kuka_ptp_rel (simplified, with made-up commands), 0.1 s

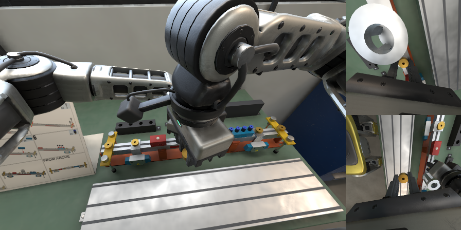R joints 96 25 -75 133 -75 99 6, 248 -56 262, 1 0 -100, 97 25 1, 23. L joints 89 1 -101 87 -90 79 142, 389 -72 114, 0 0 -100, -83 56 0, 25. Torso joints 454. Base. Head -7 46. Camera 120 -10 508, 69 -8 -72, -12 -99 0

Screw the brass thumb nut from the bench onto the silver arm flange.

R: GRIP(1.0)
L: PTP_REL {A1 -0.05, A2 -0.02, A3 0.05, A4 -0.06, A5 -0.03, A6 0.07, A7 -12.13}
L: GRIP(0.0)
